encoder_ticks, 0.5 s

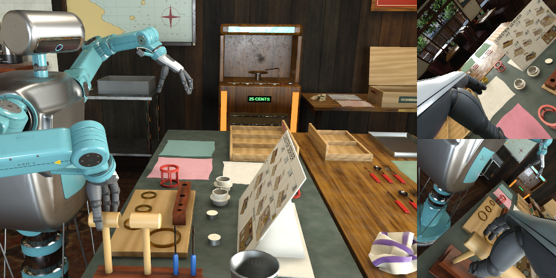R joints 65 93 -55 114 127 -79 -71, 329 -366 195, 0 0 -100, 3 100 0, 59, tips 15 10 124, 21 84 125, 4 84 125. L joints 12 112 19 120 104 -66 29, 411 349 353, 0 0 -100, -99 15 0, 96, tips 15 12 123, 21 -106 124, 4 -106 125. Torso joints 329. Base. Camera 567 -1133 601, -1 96 -28, 100 2 1
2784,3112,1417,3343,3498,1155,1246,59,15,10,124,21,84,125,4,84,125,2185,3320,2262,3416,3236,1296,2380,96,15,12,123,21,-106,124,4,-106,125,329,0,0,2048

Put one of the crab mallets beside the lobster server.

2779,3112,1411,3344,3495,1164,1240,50,15,15,124,21,79,125,4,79,125,2185,3321,2262,3416,3236,1296,2380,96,15,12,123,21,-106,124,4,-106,125,329,0,0,2048
